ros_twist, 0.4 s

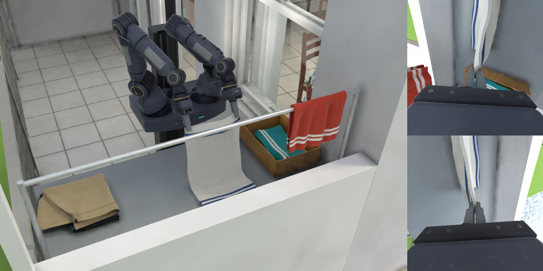R 461 -135 1087, 51 0 -86, 86 1 51, 3. L 462 98 1088, 51 0 -86, -86 -1 -51, 3. Base. Camera 1794 -693 2143, -72 34 -60, 43 90 0

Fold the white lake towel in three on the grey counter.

right_twist: {linear: {x: -0.078, y: 0.001, z: -0.076}, angular: {x: 0.01, y: 0.18, z: 0.00}}
right_gripper: {position: 0.001}
left_twist: {linear: {x: -0.077, y: 0.001, z: -0.077}, angular: {x: 0.00, y: 0.18, z: 0.00}}
left_gripper: {position: 0.001}
cmd_vel: {linear: {x: 0.000, y: 0.000}, angular: {z: 0.000}}
